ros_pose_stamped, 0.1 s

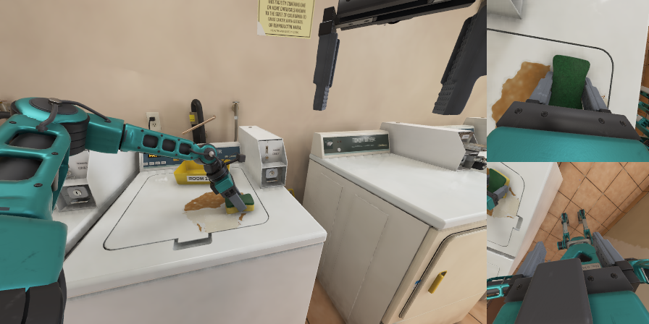R 345 36 1268, 0 0 -100, 0 -100 0, 94. L 509 326 936, 35 -35 -87, -70 -71 0, 55. Camera 118 51 1268, 78 52 -36, 55 -83 0
right_pose: {position: {x: 0.3447, y: 0.0364, z: 1.2679}, orientation: {x: -1.000, y: 0.000, z: -0.001, w: 0.001}}
right_gripper: {position: 0.0940}
left_pose: {position: {x: 0.5089, y: 0.3261, z: 0.9362}, orientation: {x: 0.893, y: -0.368, z: 0.239, w: 0.099}}
left_gripper: {position: 0.0546}

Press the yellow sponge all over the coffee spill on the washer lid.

right_pose: {position: {x: 0.3446, y: 0.0366, z: 1.2679}, orientation: {x: -1.000, y: 0.000, z: -0.001, w: 0.001}}
left_pose: {position: {x: 0.5090, y: 0.3262, z: 0.9346}, orientation: {x: 0.893, y: -0.367, z: 0.239, w: 0.099}}
left_gripper: {position: 0.0531}
